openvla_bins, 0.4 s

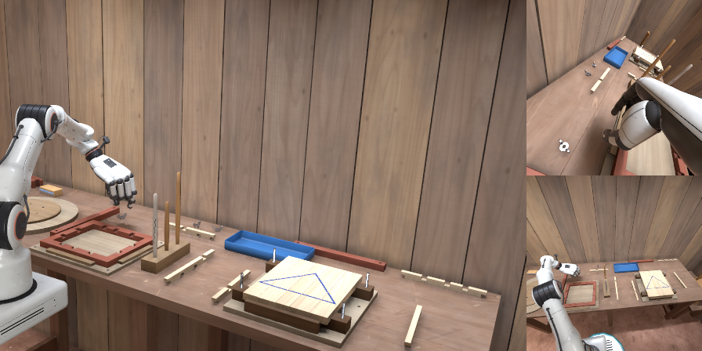R -526 101 2072, 5 92 40, 90 14 -42, 23, tips 21 36 177, 22 97 178, 9 62 106, -14 57 93, -31 55 84. Base. Camera 790, 6 -96 -27

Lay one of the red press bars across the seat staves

53 127 150 140 129 126 42 128 128 128 128 128 128 128 128 128 128 128 128 128 128 128 128 128 128
